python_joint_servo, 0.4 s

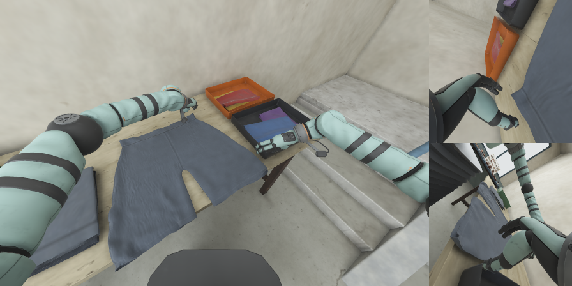R joints 47 65 -39 94 146 -72 -68, 494 -198 882, 18 36 -91, -21 92 32, 61, tips 13 3 104, 18 76 105, 3 76 105. L joints 88 35 -81 55 71 -41 15, 747 130 874, 36 30 -88, -73 69 -7, 61, tips 13 -3 104, 18 -76 105, 3 -77 105. Torso joints 201. Base. Head 0 40. Camera 168 -1 1321, 64 0 -77, 0 -100 0
right.servo_j([0.828, 1.142, -0.682, 1.648, 2.547, -1.263, -1.180])
right.gripper.move(0.061)
right.move_thumb(0.013, 0.003, 0.104)
right.move_index(0.018, 0.076, 0.105)
right.move_middle(0.003, 0.076, 0.105)
left.servo_j([1.539, 0.615, -1.419, 0.957, 1.236, -0.719, 0.262])
left.gripper.move(0.061)
left.move_thumb(0.013, -0.003, 0.104)
left.move_index(0.018, -0.076, 0.105)
left.move_middle(0.003, -0.077, 0.105)
torso.move(0.201)
base.move(0.000, 0.000, 0.000)
head.move(0.000, 0.698)

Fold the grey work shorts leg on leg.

right.servo_j([0.837, 1.115, -0.712, 1.642, 2.608, -1.442, -1.254])
right.move_thumb(0.013, 0.002, 0.104)
left.servo_j([1.550, 0.493, -1.397, 0.755, 1.416, -0.715, -0.071])
left.gripper.move(0.062)
left.move_thumb(0.013, -0.002, 0.104)
left.move_index(0.018, -0.077, 0.105)
